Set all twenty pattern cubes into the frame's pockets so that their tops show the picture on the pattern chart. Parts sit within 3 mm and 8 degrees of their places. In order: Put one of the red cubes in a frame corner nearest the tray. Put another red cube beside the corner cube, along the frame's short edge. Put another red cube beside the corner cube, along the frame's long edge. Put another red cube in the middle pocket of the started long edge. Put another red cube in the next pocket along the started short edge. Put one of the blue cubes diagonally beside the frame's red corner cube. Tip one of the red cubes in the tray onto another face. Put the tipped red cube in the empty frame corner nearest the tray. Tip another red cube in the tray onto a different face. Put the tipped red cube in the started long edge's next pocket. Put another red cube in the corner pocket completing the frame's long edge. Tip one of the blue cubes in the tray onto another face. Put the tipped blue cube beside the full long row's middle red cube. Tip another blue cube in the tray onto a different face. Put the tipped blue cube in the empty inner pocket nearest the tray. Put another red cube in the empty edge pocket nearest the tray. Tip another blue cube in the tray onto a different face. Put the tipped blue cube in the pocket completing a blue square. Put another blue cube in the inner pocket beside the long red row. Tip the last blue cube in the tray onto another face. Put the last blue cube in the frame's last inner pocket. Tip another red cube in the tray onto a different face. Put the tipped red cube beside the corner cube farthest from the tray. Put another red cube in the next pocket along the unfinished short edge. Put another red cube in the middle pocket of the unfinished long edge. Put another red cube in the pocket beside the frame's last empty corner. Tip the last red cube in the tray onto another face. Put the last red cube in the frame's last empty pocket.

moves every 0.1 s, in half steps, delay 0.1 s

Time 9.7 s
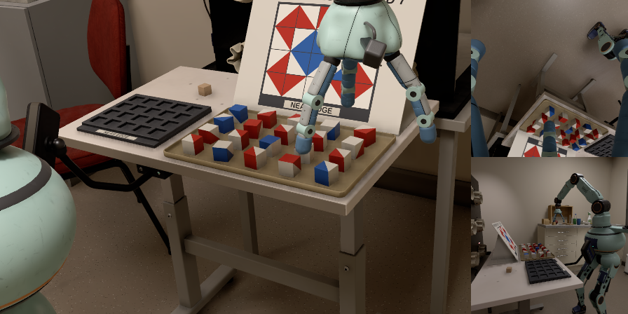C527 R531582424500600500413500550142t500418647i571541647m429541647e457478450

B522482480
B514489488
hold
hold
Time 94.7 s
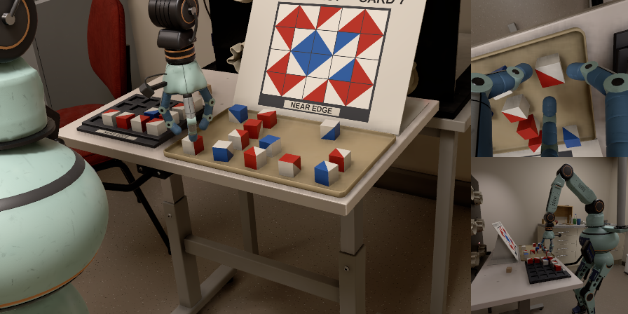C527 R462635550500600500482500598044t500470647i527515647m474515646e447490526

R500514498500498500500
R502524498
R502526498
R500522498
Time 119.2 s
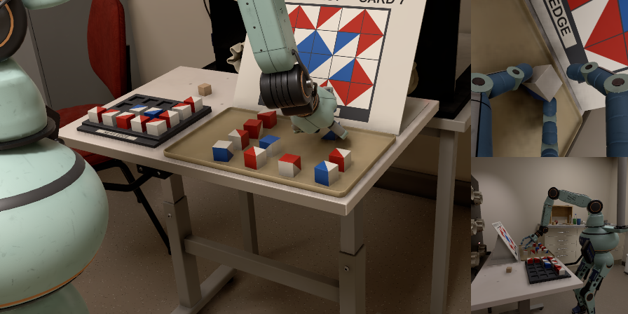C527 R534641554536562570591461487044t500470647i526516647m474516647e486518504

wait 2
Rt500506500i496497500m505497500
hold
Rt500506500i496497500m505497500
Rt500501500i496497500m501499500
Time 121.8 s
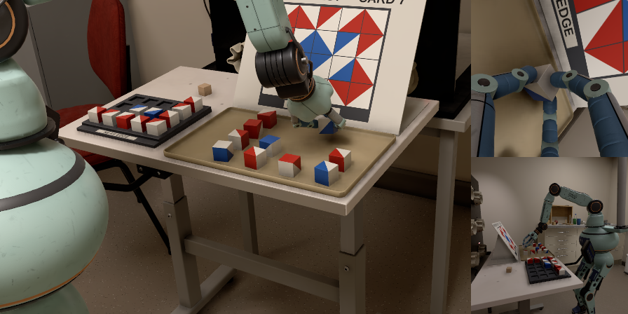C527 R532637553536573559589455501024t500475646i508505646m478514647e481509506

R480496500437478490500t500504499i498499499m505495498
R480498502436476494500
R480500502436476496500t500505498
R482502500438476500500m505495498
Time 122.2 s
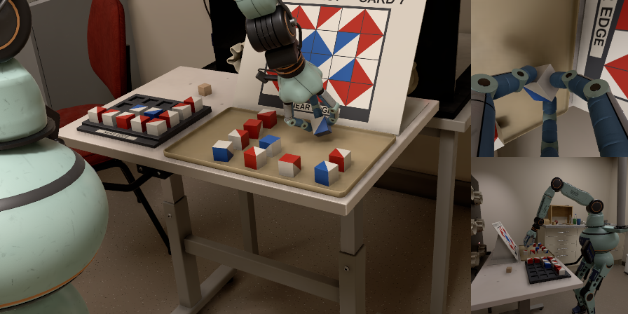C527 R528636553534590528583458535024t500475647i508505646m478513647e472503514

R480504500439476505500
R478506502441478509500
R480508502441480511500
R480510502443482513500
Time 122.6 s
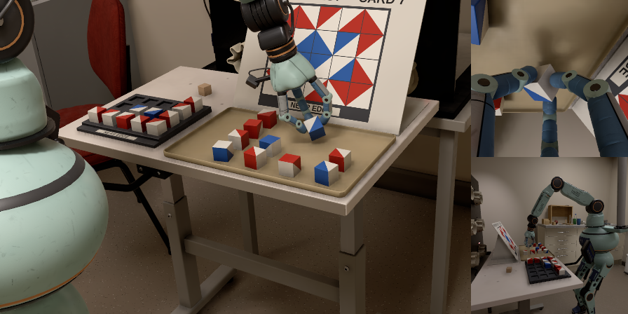C527 R524637551530595493575482564023t500476646i508505646m478513647e467506522

R482510502449486514500
R484512501455490514500i499500500m504494498
R488512501465494513500
R492512499477496510500
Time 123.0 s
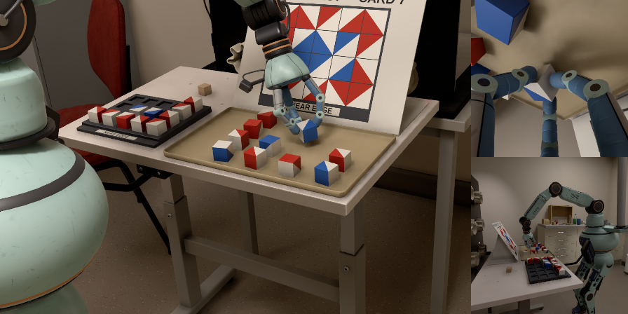C527 R520639551523589460567515573024t500476646i508505646m478513647e466520531

R496512500488498505500t500503499i501500500m504496498
R498516500
R500516500
Rt500504499m504495498
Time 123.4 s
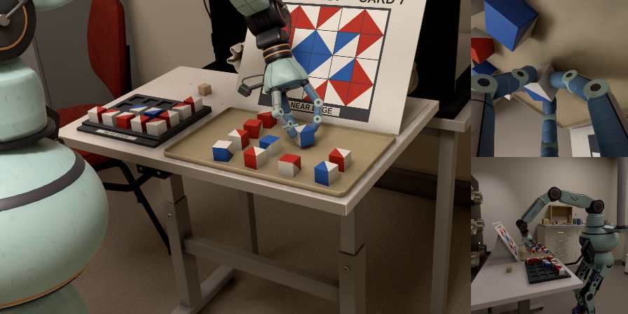C527 R519642550520585450565527571024t500475646i508505646m477513647e466528534

hold
hold
Rt500498500i502501500m499501500
hold
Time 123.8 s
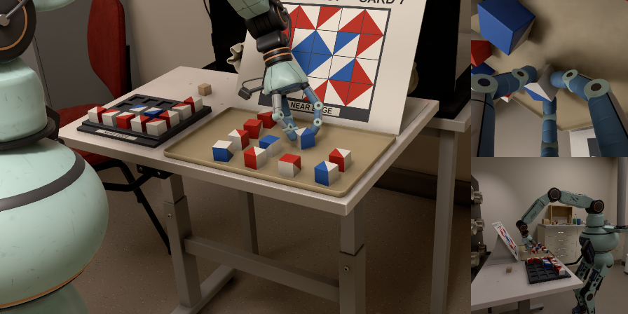C527 R519643550520585451565527571024t500475647i509505646m478513647e466528534

Rm498501500
Rt500498500
Rt500498499i502501500
Rm498501500
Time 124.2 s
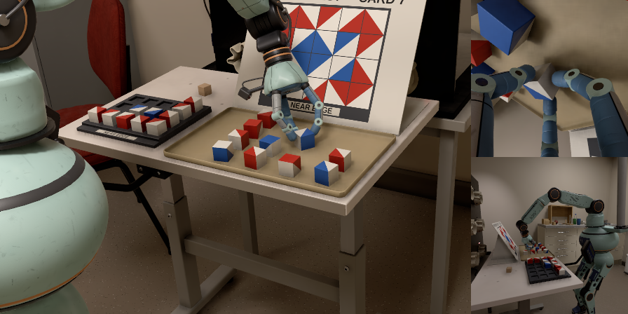C527 R519643550520585451565527571029t500473647i511506646m476514647e466528534

Rt500497500i501501500
Rt500496501m498501500
Rt500496501m498501500
Rt500497500m498501500
Rm498501500
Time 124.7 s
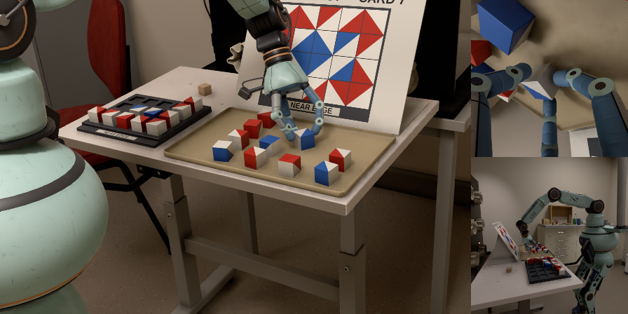C527 R519643550520585451565527571035t500468647i512507646m473516647e466528534

Rm498501500
R500498500t500503500i513507501m501499500
R500482502i515508501
R498464504
R498448504
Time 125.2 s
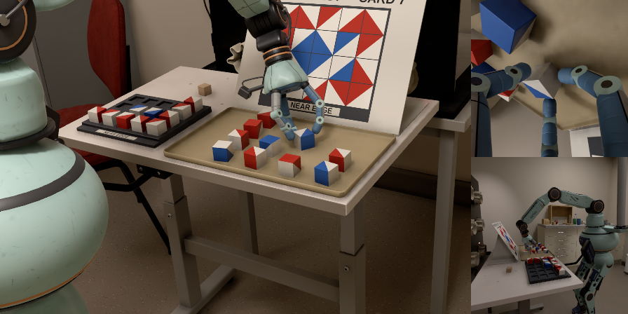C527 R519641550520585451565527571041t500469647i520512647m473516647e466527534

R498446504500502500500
R500462502506508499500
R500488498512518499500
R503500492520534496500
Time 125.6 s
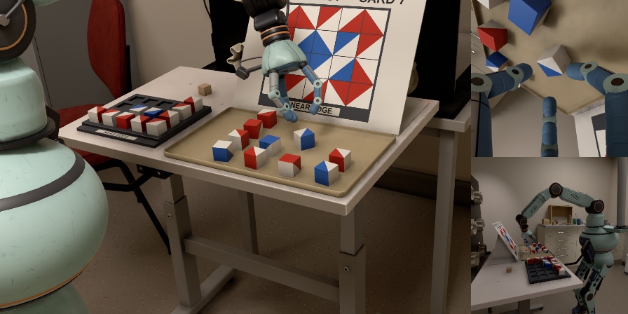C527 R518632551519586452566525571045t500470647i527515647m473515647e464519532

R505504490529546495500
R505504488533554495500
R505502488535562493500
R503504490533566493500
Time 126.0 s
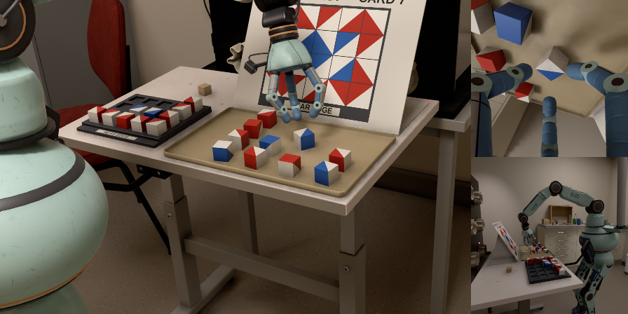C527 R519632550509593465587510549045t500470647i527515647m473515647e468514527

R503506488533568495500
R503508488530568497500
R505506488526566496500
R503506490522560496500
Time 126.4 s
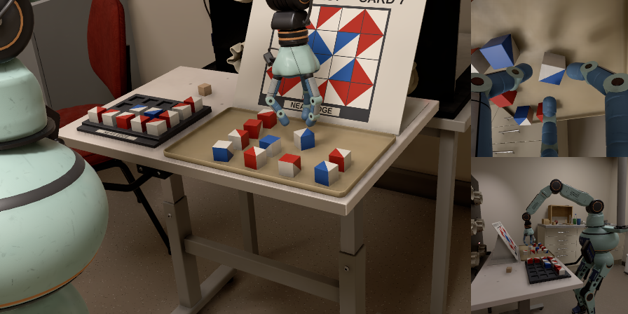C527 R519634548501599485600499501045t500470647i527515647m473515647e471509520

R501506492518550498500
R501506494512536499500
R502504496508522499500
R500500498504512500500
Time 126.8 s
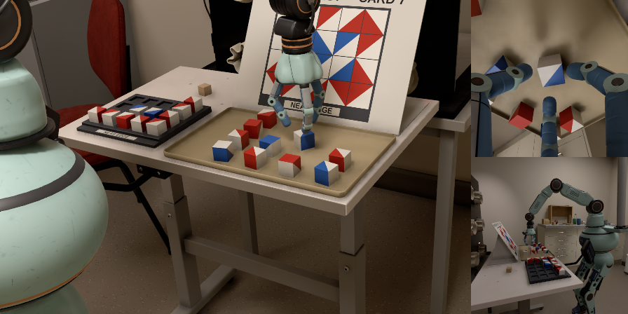C527 R520635547500600498593499464045t500470647i527515647m473515647e473506516

R500500500
hold
hold
R500514500500496500500
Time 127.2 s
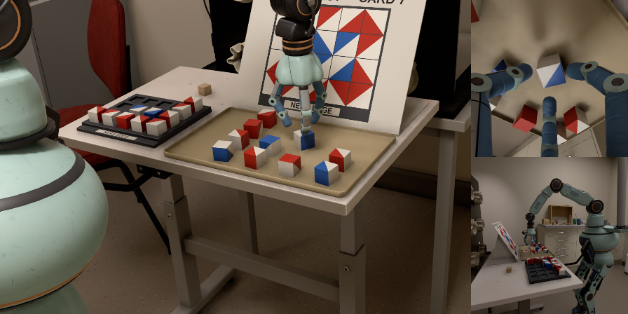C527 R520635547500600500591500459045t500470647i527515647m473515647e473506515

R498526500500494500500
R498528500
R500522500500498498500
R500514500
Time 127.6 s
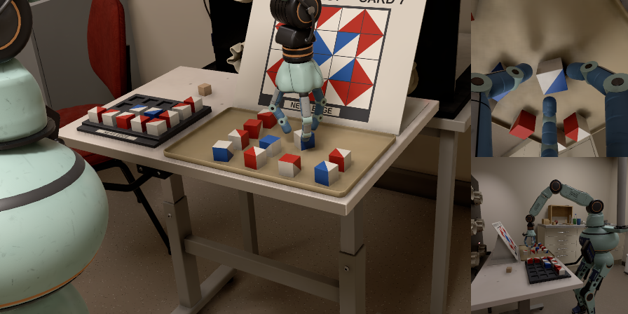C527 R520639546500600500592500461045t500470647i527515647m473515647e474509516

hold
R500500500
hold
Rt500505500i494497500m504497500
hold
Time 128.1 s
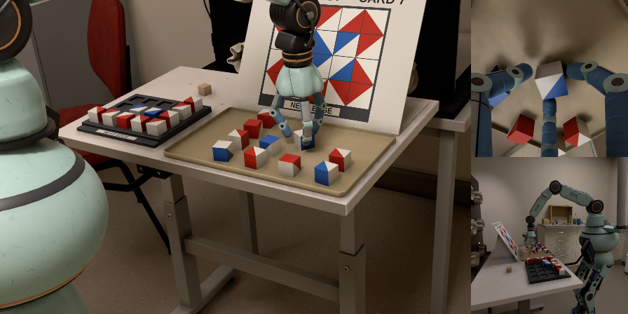C527 R520641547500600500592500462045t500470647i527515647m474515647e475510516

Rt500505500m505497500
Rt500505500i494497499m505498500
Rt500502499i496498498m503499499
Rt500504498i493496497m506497497
R500498500m506496497
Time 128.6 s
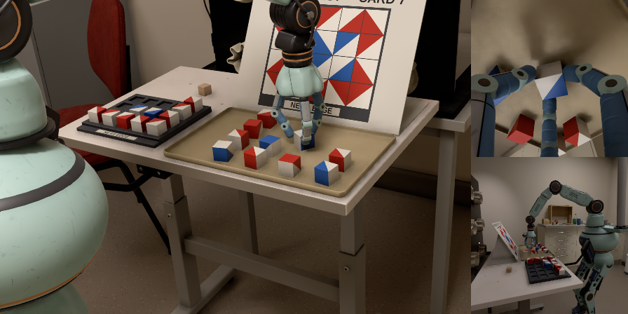C527 R520641547500600500592500462035t500475647i522513647m477513647e475510516

R500482500
R498466502500498500500m505497498
R485462509500488500500
R470468521500476502500
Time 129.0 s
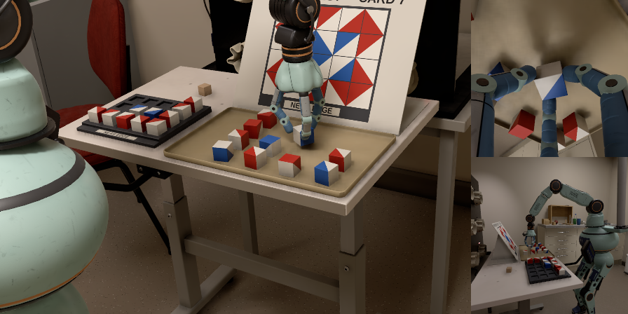C527 R520637547500600500593500462034t500474646i521512647m477513646e473507516

R449472536500458502500
R429474548500442500500
R412474560500430500500
R406478564500424500500
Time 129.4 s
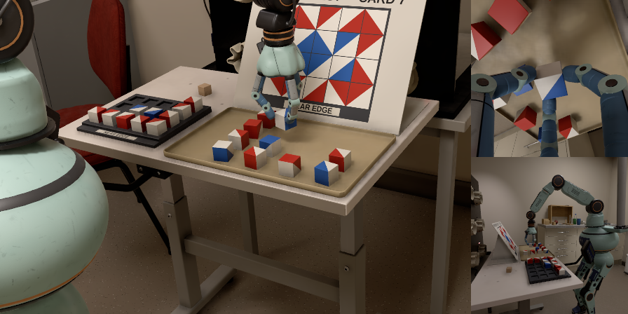C527 R509631554500600500600500492034t500474646i521512647m477513646e466500518

R402482568500418500500
R402486568500418500500
R402490566500420502500
R402492566500420502500
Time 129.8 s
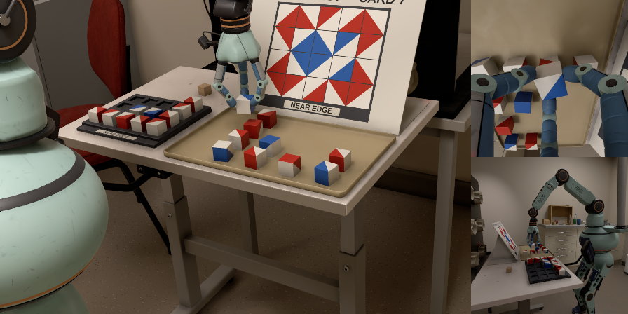C527 R488627568501600500587499549034t500474646i521512647m477513646e454495525

R402496568500418500500
R402500568500418500500
R402504566500420502500
R404508566500422502500
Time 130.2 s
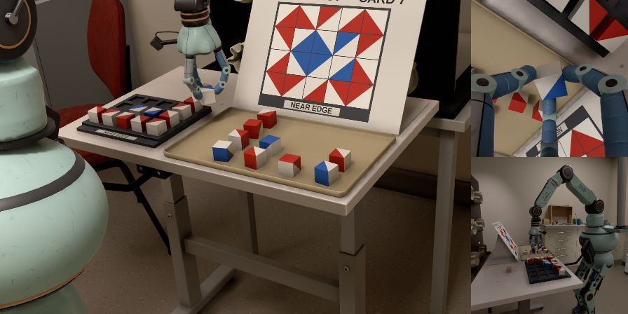C527 R467626582501600500543500590034t500474646i521512647m477513646e443495533

R416512559500430500500
R429516548500442500500
R451518534502460502500
R470518519502476502500
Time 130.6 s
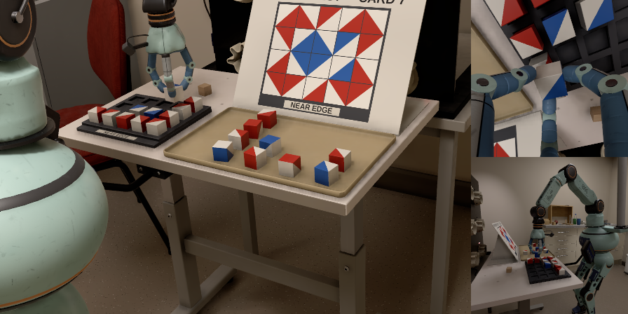C527 R448628595500600500491500600034t500474646i521512647m477513646e433499540

R487510511502488500500
R496504504
hold
hold
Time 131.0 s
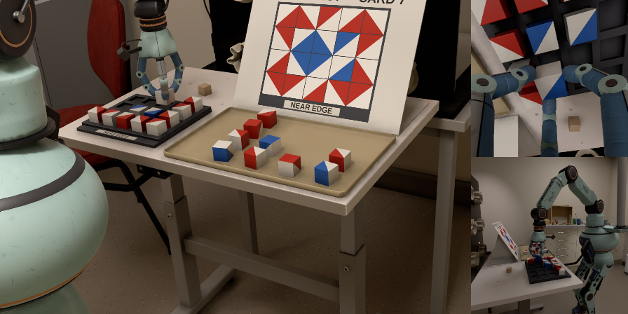C527 R444631598500600501479499598034t500474646i521512647m477513646e431502542

R500516500498502502500
R500532502496502502500
R500532502496502500500
R500524500i495496498m505496498
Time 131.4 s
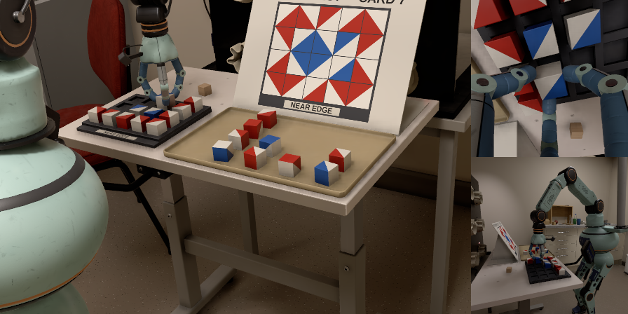C527 R444635598499600498480501598034t500474646i521512647m477513646e432505543

R500516500
R500512500
R500510502
R500510500
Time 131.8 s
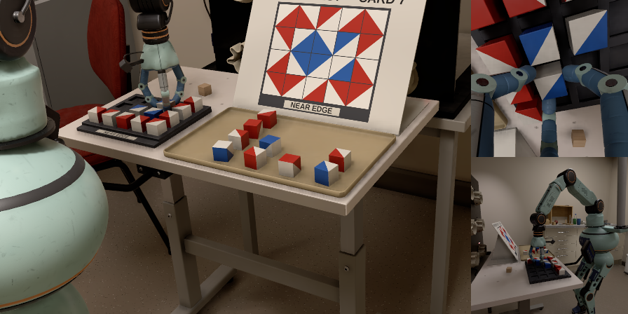C527 R444638598499600498481502598034t500474646i521512647m477512646e432508545

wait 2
R500500500
hold
Rt500504499i496497499m503497499
R500500502t500501500i499499500m501499500
R500500504t500499500i501501500m499501500
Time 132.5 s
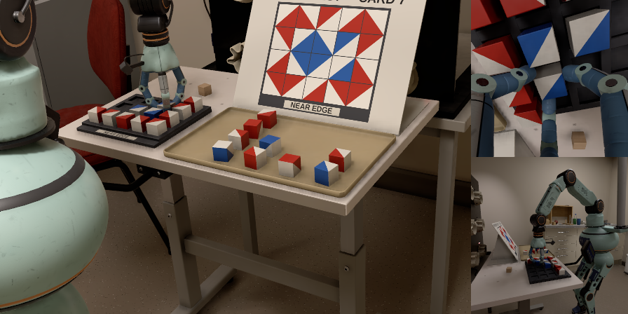C527 R444640598500600498481502598035t500474646i522512647m477512646e432509545

Rt500497500i503502500m497502500
Rt500496500i504502500m496502500
Rm497502500
Rt500499500i503502500m499501500
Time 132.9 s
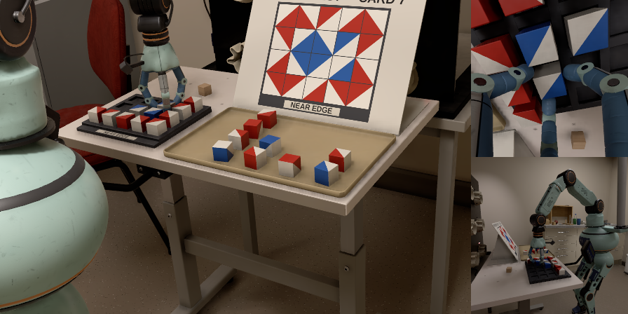C527 R444639598500600498481502598041t500471647i524513647m475514647e432509546

hold
R500496500
R500476500
R502458498
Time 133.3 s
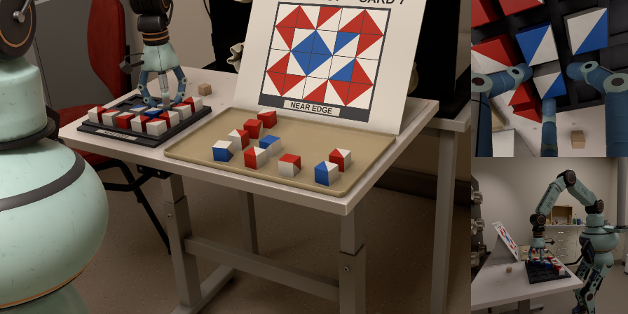C527 R444639598500600498481502598045t500470647i527515647m474515647e432509545

R515460493
R533474487
R558484479500498500500
R577488471
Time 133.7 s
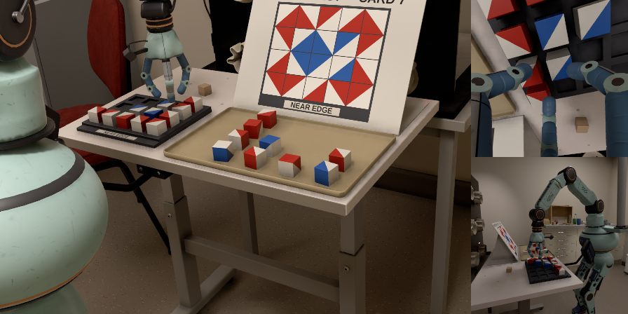C527 R449631597500600498480502598045t500470647i527515647m474515647e433503542

R594490462500498500500
R602494459500498500500
R604500459
R606504457502498498500
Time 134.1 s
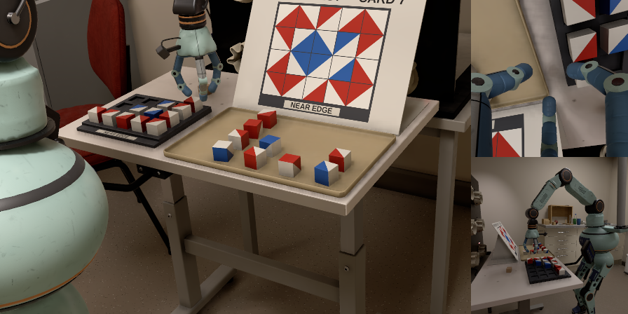C527 R469630589499600499479501598045t500470647i527515647m474515647e443502537

R606508457502496498500
R606510459
R594514464500498498500
R577516469500496498500
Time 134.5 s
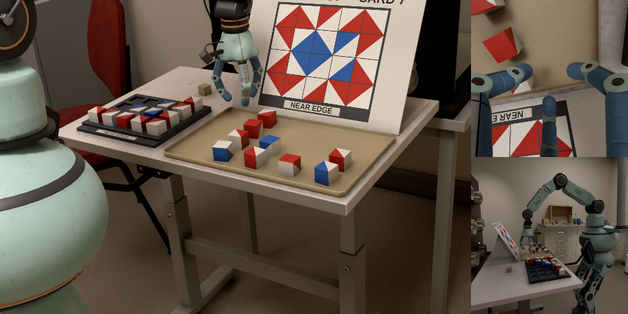C527 R492632580499600500477500597045t500470647i527515647m474515647e455505532

R554516479
R533516487
R517508493
hold
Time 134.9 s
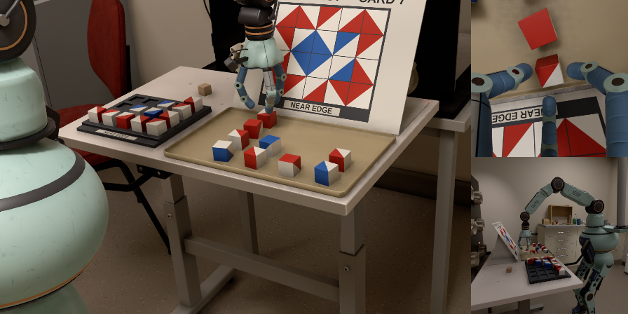C527 R502635576500600500475500597045t500470647i527515647m474515647e462510529

R500500500
hold
R500504502
R500514502500498500500
R500526502
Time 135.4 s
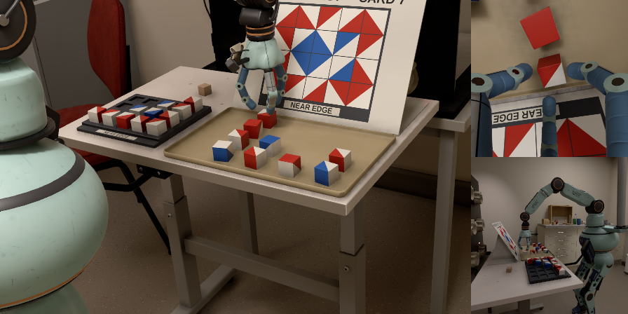C527 R503635576500600500476500597045t500470647i527515647m474515647e462510529

R500528500
R500524500
R500514500
hold
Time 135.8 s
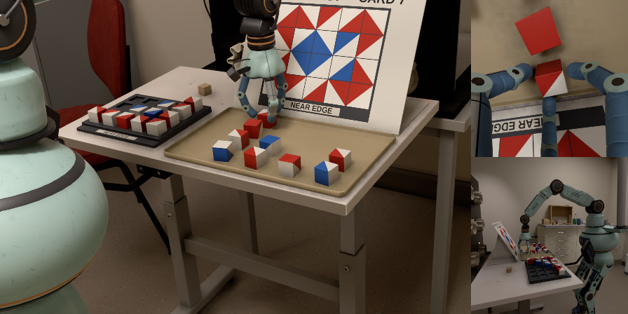C527 R503641576500600500475500597045t500470647i527515647m474515647e463514531

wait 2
Rt500506500i494497500m505498500
hold
Rt500506500m505498500
Rm505497500
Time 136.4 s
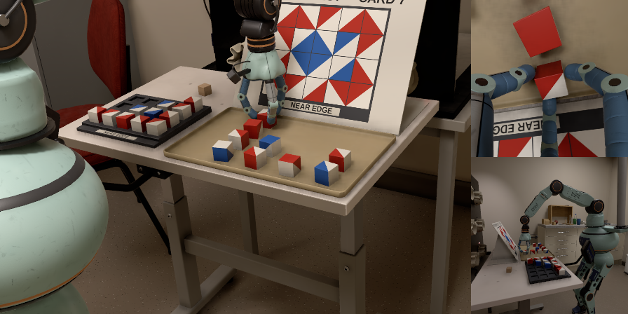C527 R503641576500600500475500597037t500474647i524513647m477514647e464515531

Rt500504498i495497497m504497498
Rt500505498i492496497m506496497
R500490500t500504498i494497497m504497497
R500472500i495497498m504498498
R492460503
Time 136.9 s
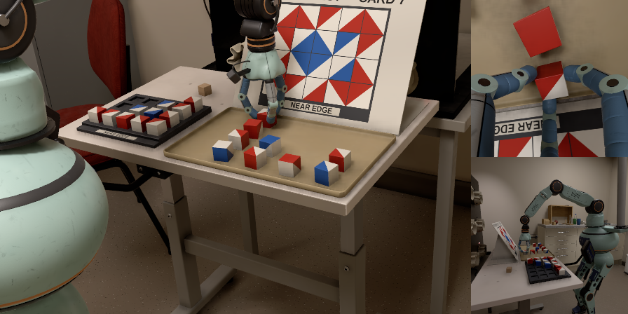C527 R503640576500600500475500597035t500475647i522513647m478513646e463514530

R479462512
R460466525
R441468537500502500500
R424470547
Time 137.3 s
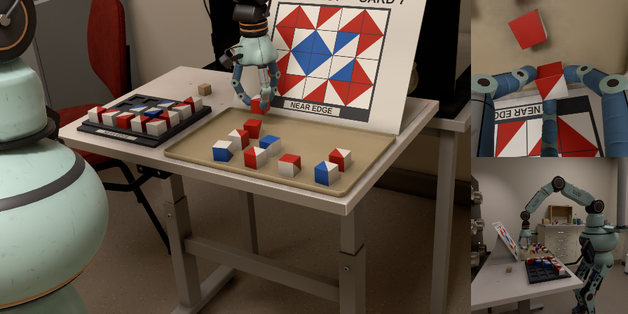C527 R498632578500600500475500597035t500475647i522513647m477513646e459508530

R413474553500502502500
R405478558500504502500
R407486558i495496498m505497498
R407494558500502500500
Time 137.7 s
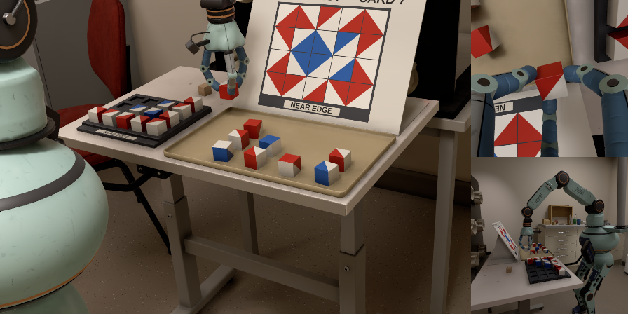C527 R480627589500600500477500597035t500475647i522513647m478513646e449503535

R407500558500502500500
R411506554500504502500t500505498
R422512547
R441520537500502500500
